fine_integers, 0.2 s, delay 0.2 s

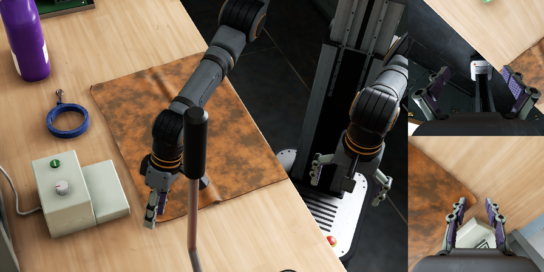R 697 -285 31, 31 -5 -95, 95 4 31, 43. L 599 83 204, 0 0 -100, 0 -100 0, 106. Camera 1313 58 1103, -61 -23 -75, -39 92 3
69674,-28466,3105,19968,20618,2645,4255,59949,8343,20422,-31399,-10,18,10600

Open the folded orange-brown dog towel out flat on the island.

69097,-28276,6860,20013,20656,2638,4899,59959,8341,20418,-31391,-7,21,10600
